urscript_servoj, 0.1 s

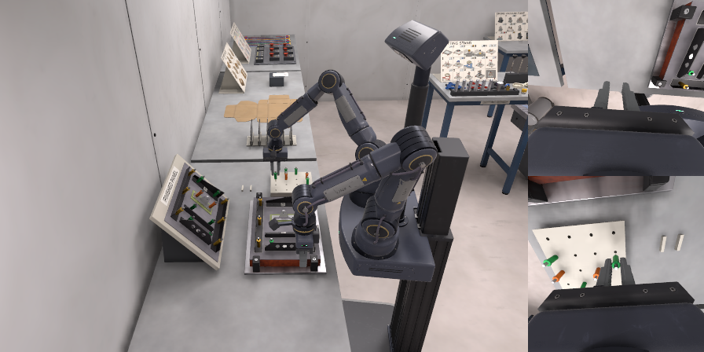R joints 26 36 14 97 -37 49 -88, 472 -339 942, 0 0 -100, 99 13 0, 15. L joints -14 -5 -32 120 -26 60 1, 299 355 1074, 0 0 -100, 13 -99 0, 22. Torso joints 590. Base. Camera 255 1279 1966, 14 -83 -54, -99 -15 -3
servoj([0.4600, 0.6220, 0.2394, 1.6848, -0.6455, 0.8565, -1.5396]) # right
rq_move(221) # right
servoj([-0.2393, -0.0908, -0.5670, 2.1031, -0.4459, 1.0424, 0.0129]) # left
rq_move(203) # left
set_torso([0.590])
set_base([0.000, 0.000, 0.0000])

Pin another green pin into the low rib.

servoj([0.4547, 0.5683, 0.2612, 1.6735, -0.6122, 0.9225, -1.5625]) # right
rq_move(255) # right
